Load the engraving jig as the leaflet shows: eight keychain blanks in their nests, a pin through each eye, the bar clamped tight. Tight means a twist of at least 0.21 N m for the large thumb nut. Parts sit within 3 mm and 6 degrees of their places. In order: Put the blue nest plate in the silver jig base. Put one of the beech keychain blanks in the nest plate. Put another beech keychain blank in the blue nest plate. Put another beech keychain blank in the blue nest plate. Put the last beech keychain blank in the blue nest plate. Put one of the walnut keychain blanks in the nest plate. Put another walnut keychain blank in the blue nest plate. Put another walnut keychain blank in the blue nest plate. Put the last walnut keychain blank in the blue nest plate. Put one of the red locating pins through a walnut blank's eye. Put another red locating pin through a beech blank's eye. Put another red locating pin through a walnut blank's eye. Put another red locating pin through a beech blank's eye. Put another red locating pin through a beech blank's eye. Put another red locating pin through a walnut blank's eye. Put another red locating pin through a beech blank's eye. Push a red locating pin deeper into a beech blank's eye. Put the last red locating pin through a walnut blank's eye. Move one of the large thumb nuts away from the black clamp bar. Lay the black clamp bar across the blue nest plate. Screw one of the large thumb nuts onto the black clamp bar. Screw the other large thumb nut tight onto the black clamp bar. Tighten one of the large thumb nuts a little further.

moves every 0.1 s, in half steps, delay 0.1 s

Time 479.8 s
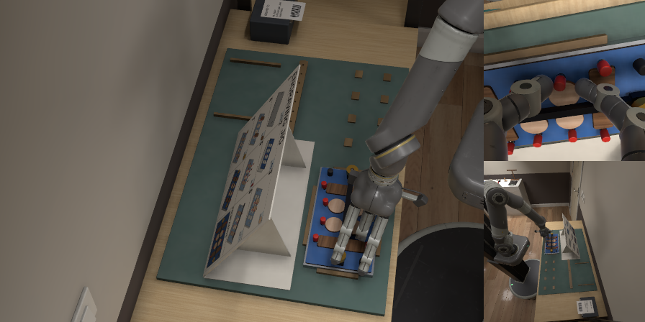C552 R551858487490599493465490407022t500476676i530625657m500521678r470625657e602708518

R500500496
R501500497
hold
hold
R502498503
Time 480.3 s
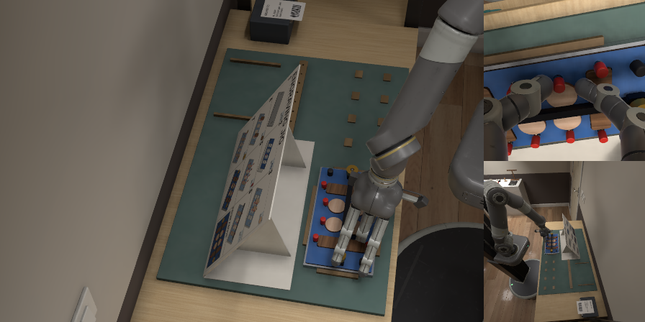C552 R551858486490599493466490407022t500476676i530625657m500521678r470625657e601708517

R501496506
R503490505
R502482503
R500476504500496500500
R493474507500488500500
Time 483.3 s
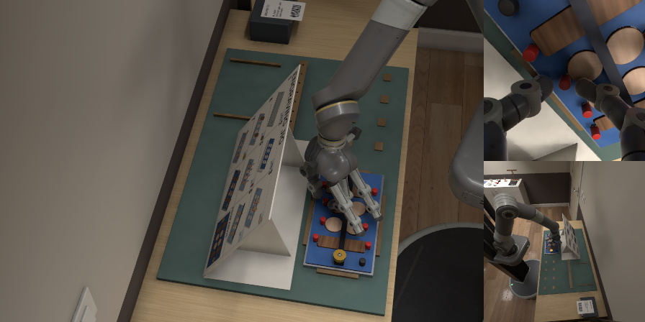C552 R528857505503599488574490433022t500476676i530625657m500521678r470625657e589716540

R507500496
R505500497
R503500498
hold
R502500496
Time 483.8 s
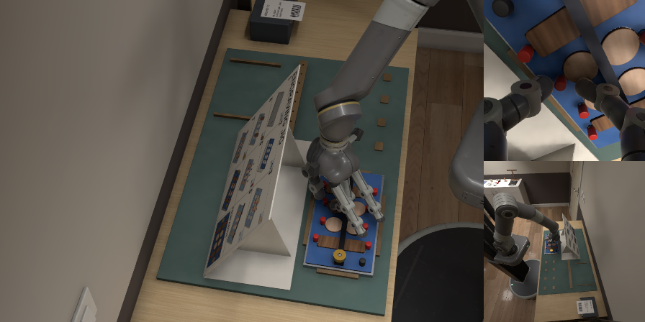C552 R529858504503599488574490433022t500476676i530625657m500521678r470625657e589715540

hold
R502500499
R502500499
hold
hold
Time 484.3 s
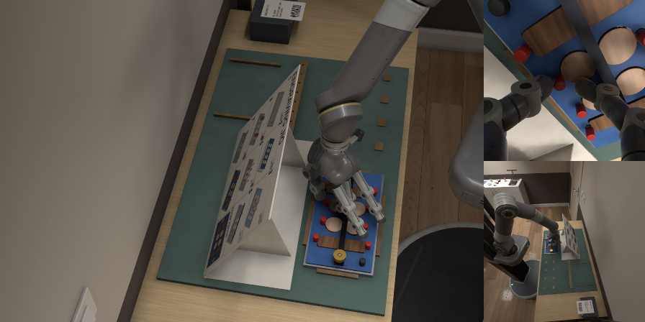C552 R529858504503599488574490433022t500476676i530625657m500521678r470625657e589715539

hold
R498498504
R496496505
R497490502
R498482501
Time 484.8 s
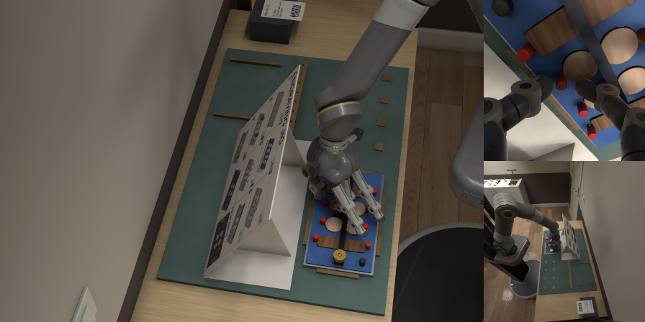C552 R529857504503599488574490433022t500476676i530625657m500521678r470625657e589715540

R500478504500498500500
R500480512500494500500
R497488533500484500500
R496496554500472500500
R497502556499470498500
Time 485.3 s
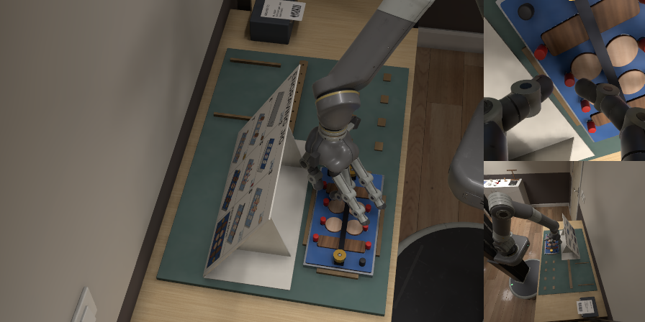C552 R528852509504599488580490440022t500476676i530625657m500521678r470625657e593714541

R497504544500476500500
R498502523500486500500
hold
hold
hold
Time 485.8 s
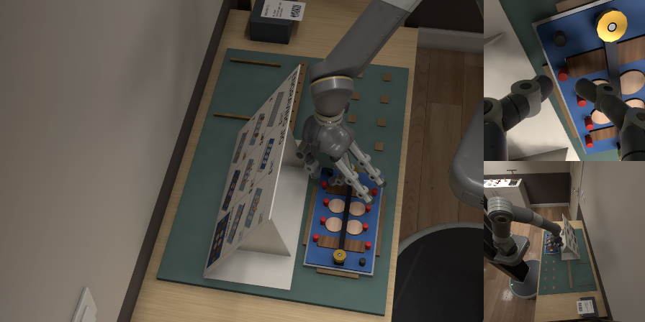C552 R528853517506599488588489453022t500476676i530625657m500521678r470625657e594715548

R500510500
R500518500
R500516500
R500510500
R500508500
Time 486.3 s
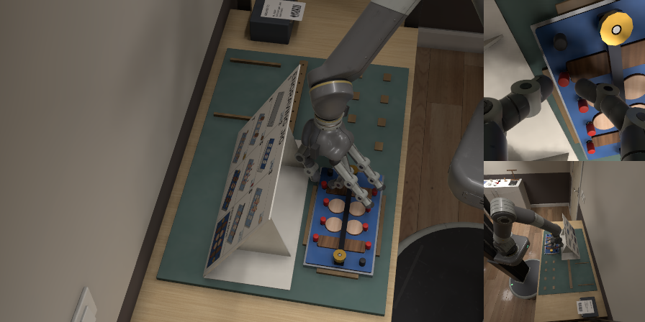C552 R528856517506599489588489453022t500476676i530625657m500521678r470625657e592716548

R500510500
hold
hold
hold
R504500500
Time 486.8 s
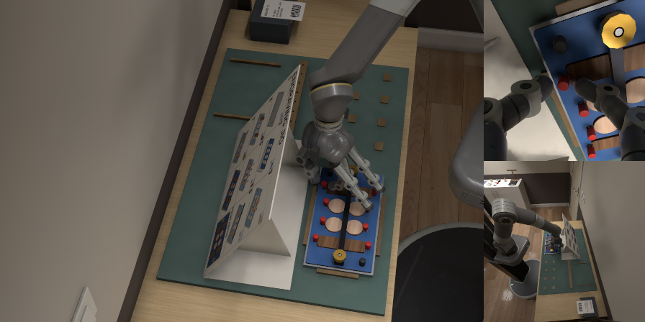C552 R528857517506599489588489453022t500476676i530625657m500521678r470625657e590717549

R506500499
hold
R503500498
hold
R503500498
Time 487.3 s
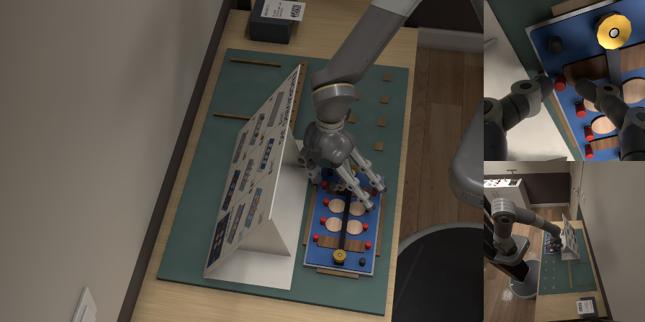C552 R529858516506599489588489453022t500476676i530625657m500521678r470625657e591717548

hold
R501500497
hold
hold
hold
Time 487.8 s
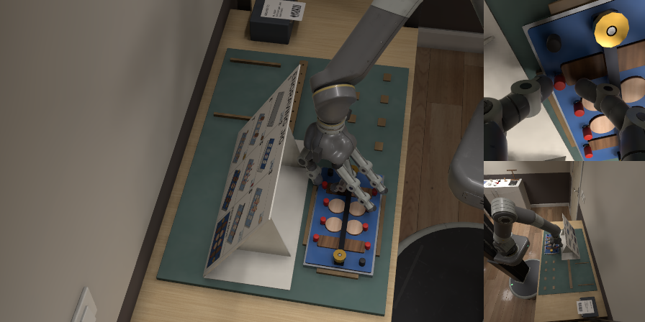C552 R529858516506599489588489453022t500476676i530625657m500521678r470625657e591717548

hold
R498500501
R497498502
R496490505
R498482504
